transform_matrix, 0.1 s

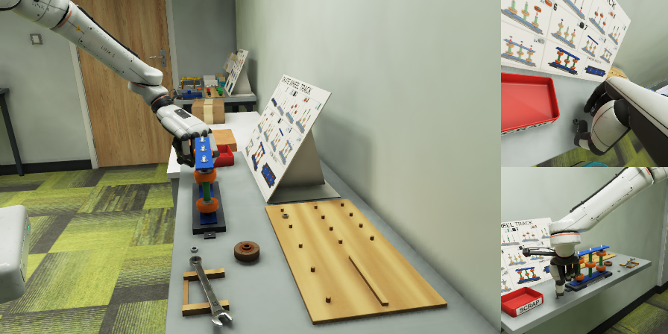R 625 151 827, 2 -5 -100, 53 -84 5, 10, tips 24 44 154, 25 89 156, 9 62 106, -14 57 94, -30 55 85. Base. Camera 313 -785 1192, 43 83 -35, 88 -47 -2
matrix: 0.845 0.534 0.018 0.625 0.534 -0.844 -0.054 0.151 -0.014 0.055 -0.998 0.827; gripper: 0.010; thumb: 0.024 0.044 0.154; index: 0.025 0.089 0.156; middle: 0.009 0.062 0.106; ring: -0.014 0.057 0.094; little: -0.030 0.055 0.085
base: 0.000 0.000 0.000

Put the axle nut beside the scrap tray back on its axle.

matrix: 0.845 0.534 0.018 0.625 0.534 -0.844 -0.054 0.153 -0.014 0.055 -0.998 0.818; middle: 0.009 0.062 0.105; little: -0.029 0.055 0.084
